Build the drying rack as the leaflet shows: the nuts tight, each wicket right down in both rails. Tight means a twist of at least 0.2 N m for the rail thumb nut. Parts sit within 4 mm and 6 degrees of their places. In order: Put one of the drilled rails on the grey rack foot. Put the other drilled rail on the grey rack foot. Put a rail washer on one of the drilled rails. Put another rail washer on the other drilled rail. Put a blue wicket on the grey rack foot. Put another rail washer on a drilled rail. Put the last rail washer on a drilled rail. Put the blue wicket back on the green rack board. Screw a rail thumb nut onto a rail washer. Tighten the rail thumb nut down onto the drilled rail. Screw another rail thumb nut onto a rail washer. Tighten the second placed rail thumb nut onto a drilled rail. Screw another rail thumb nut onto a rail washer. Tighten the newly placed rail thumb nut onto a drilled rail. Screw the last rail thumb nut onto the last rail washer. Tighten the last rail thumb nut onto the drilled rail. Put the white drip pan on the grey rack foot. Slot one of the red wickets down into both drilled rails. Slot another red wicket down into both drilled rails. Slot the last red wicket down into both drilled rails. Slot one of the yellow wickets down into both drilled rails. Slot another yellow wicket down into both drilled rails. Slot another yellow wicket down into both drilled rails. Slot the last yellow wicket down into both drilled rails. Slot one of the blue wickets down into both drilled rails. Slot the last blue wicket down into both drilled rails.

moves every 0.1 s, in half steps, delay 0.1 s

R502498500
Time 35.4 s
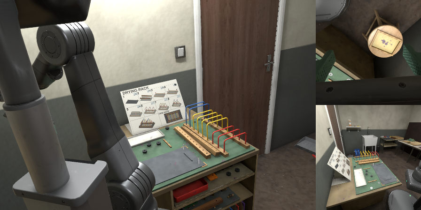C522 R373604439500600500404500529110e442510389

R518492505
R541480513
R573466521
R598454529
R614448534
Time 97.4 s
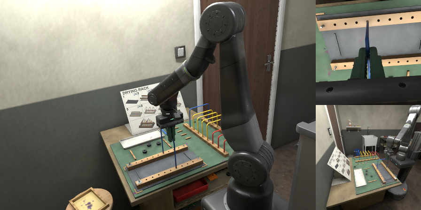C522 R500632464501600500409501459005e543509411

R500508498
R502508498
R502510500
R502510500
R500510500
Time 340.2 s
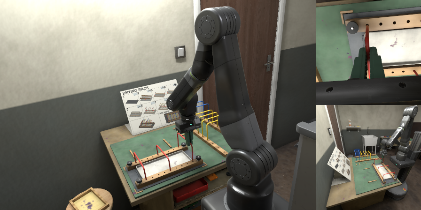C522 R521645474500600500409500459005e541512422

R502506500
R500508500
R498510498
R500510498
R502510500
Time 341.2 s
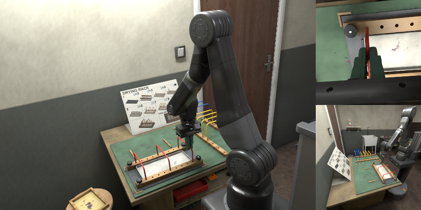C522 R521651474500600500409500459005e538513427

R500508498
hold
hold
R500498498
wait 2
R502500500
R502500500500500500515
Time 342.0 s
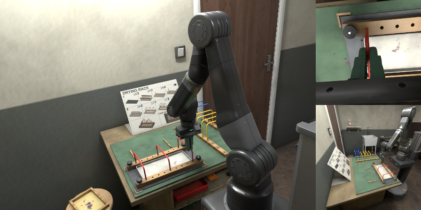C522 R521652474500600501409500459005e537514427

hold
hold
hold
hold
hold
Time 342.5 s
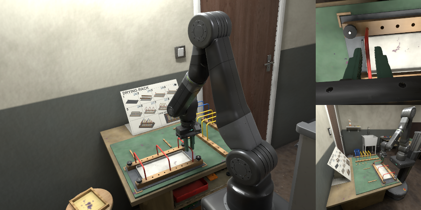C522 R521652474500600500409500459020e537514428

hold
hold
hold
R502472500500504500500
R504440504500512500500
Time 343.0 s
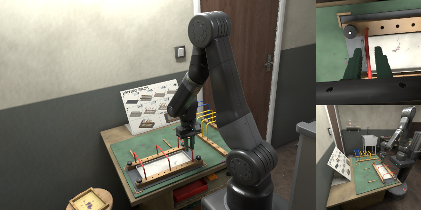C522 R521651474500600500409500459020e537514428

R513412515500530500500
R526402534500548500500
R546418557500564500500
R565442581500574500506
R574470595500578500500
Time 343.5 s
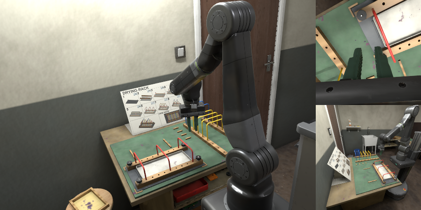C522 R528629484500600501400500500020e549509417

R577492600500576498500
R579502600500576498500
R578506598500578500500
R570516589500580500500
R559526576500578498500
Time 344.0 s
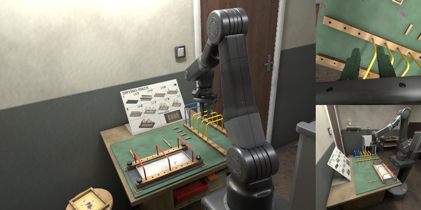C522 R549627511500600499427500568026e552513433

R537532549502558498500
R517532519502536500500
R506520504502518500500
hold
hold
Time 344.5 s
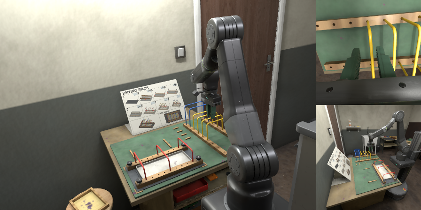C522 R557634520500600500459500591026e553519446

hold
R500522498
R500542496500500498500
R500548496
R498540498
R498526498
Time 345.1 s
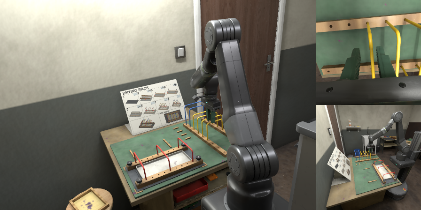C522 R556640520501600500459501591026e552521450

R498512498
R500504496
hold
hold
R500498498500500500474
hold
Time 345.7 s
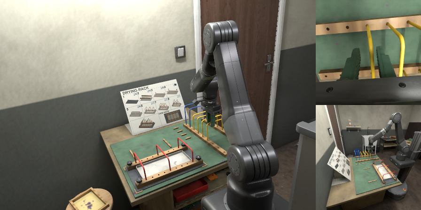C522 R556646520501600500459501591026e552523453

hold
hold
hold
hold
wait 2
R500470496
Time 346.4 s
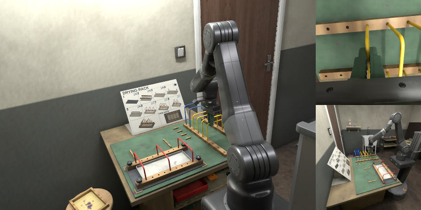C522 R556646520501600500459501591005e552523453

R498440496500498500500
R489410487500492500500
R474396476500486500500
R449406456500474500500
R426432441500462500500
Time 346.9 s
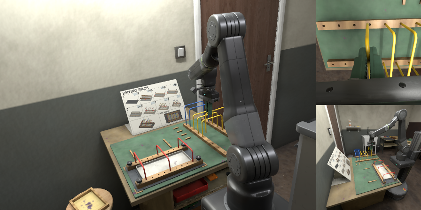C522 R552625516501600500451500587005e552516440

R413462428500454500500
R405482421500450500500
R403494417498448500500
R403500417498446502500
R403502419500446502500
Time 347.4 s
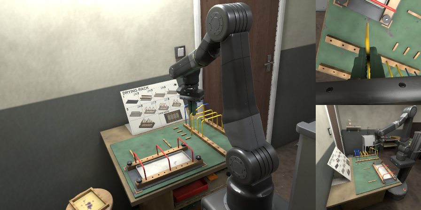C522 R527618496501600500417501556005e549510421

R403502419500448500500
R403500419498448500500
R405500421498448502500
R405502421498448502500
R405502421500448502500
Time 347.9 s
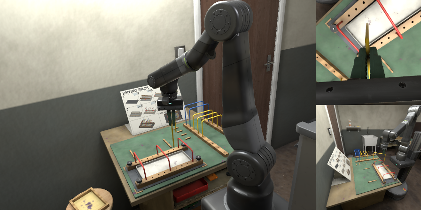C522 R500618474501600501400501509005e546508411

R403510421500448502500
R407522423498450502500
R420550436498456500500
R437574450500466500500
R464576471500480502500
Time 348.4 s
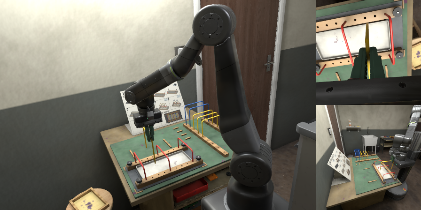C522 R476626454501600501407501464005e536510409

R487562489
R498536498
hold
hold
R502500500
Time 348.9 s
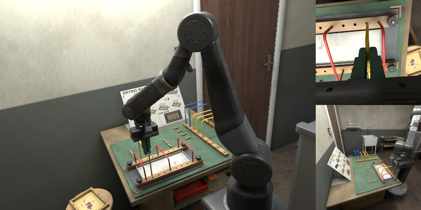C522 R473637451500600501409501459005e526513411

hold
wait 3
R504498500
R504498502
hold
R502500500
